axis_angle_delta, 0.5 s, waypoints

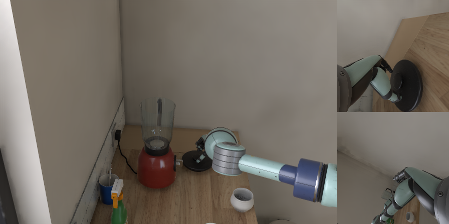R 421 -80 1398, -30 95 8, 95 31 -9, 96, tips 15 -12 123, 21 106 124, 4 106 125, -13 107 122. L 636 597 962, 8 50 -86, -100 6 -6, 45, tips 15 -6 124, 15 -88 125, 6 -44 74, -10 -40 67. Camera -649 676 1876, 88 5 -48, 7 -100 3

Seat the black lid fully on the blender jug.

right position: 0.0 0.0 0.0; rotation: 0.56 -0.83 -0.03 0.1; thumb: 0.0 0.0 0.0
left position: 0.0 0.0 -0.3; rotation: 0.16 -0.96 0.22 0.1; gripper: 4.5; thumb: 0.0 0.1 0.0; middle: 0.0 0.0 0.0; ring: 0.0 0.1 -0.1
